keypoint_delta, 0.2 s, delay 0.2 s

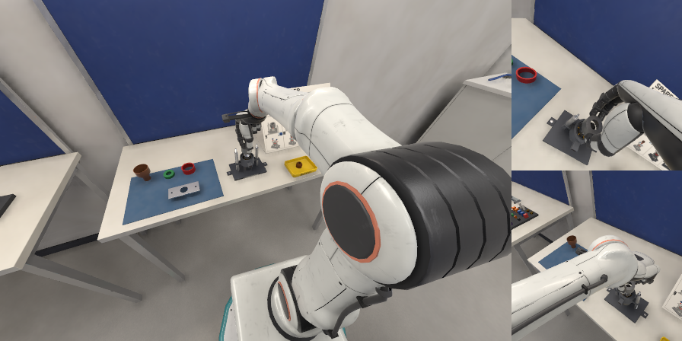R -41 449 592, 0 100 0, -35 0 94, 39, tips 21 31 177, 34 91 178, 8 92 178, -14 61 79, -31 59 72. Camera 592, 0 72 70, 100 0 0

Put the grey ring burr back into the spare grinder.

R501514499494500514504500486t503527494i498485495m500488495r499500500l501499501
